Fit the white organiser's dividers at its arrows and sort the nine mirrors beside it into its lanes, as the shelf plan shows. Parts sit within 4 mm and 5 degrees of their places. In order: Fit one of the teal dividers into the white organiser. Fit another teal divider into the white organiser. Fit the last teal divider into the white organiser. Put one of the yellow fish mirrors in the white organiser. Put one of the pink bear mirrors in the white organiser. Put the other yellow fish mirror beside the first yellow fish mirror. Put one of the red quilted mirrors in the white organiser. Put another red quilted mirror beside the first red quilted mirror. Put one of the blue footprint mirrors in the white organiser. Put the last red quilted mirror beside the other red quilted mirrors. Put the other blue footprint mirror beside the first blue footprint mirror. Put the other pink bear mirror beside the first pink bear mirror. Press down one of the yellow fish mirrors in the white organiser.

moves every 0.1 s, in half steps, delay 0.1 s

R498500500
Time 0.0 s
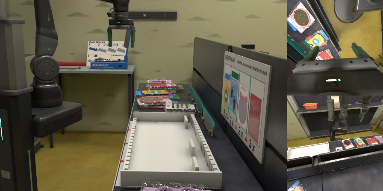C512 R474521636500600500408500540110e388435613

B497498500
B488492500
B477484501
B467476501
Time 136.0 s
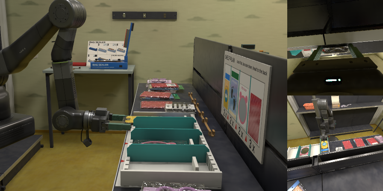C512 R491579516600505498502500600087e435486532

hold
hold
R500500502
hold
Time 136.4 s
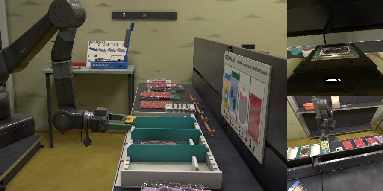C512 R491579516600505498502500600098e435486532

hold
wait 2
R488496503
R480492503
R474486502
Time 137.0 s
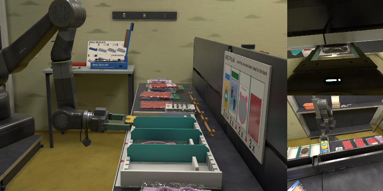C512 R490579516600505498502500600098e435485532

R470486502
R468486502
R470486500500500500480
R480488501
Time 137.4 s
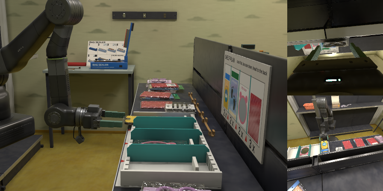C512 R483576516600505498502500600098e432483531

R490494501
hold
hold
R498500502500500500478
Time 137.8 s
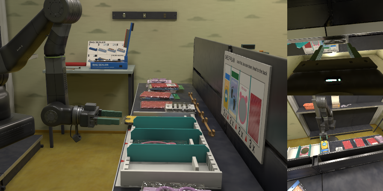C512 R482575516600505498502500600078e432482531

hold
hold
hold
R500498500500500500483
hold
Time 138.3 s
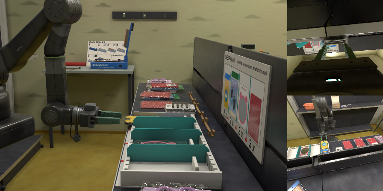C512 R482575516600505498502500600046e432482531

hold
R498500502
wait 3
R500498502
R504498502
R508498503
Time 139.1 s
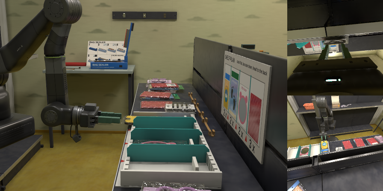C512 R482575516600505498502500600039e432482531

R508500501
R508500501
R508500501
R510498503
